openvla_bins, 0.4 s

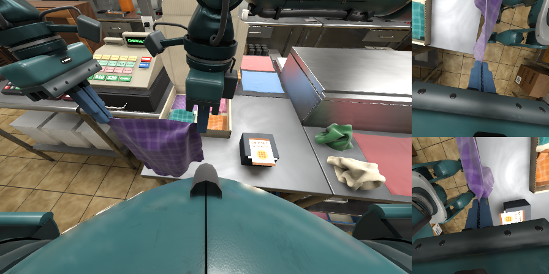R -7 -24 286, -9 67 73, 10 -73 68, 2. L -219 -44 292, 20 69 70, -11 72 -68, 2. Base. Head 0 52. Camera 496, 0 -62 -79

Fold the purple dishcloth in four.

130 150 123 115 125 129 0 125 149 124 116 126 128 0 128 128 128 128 128
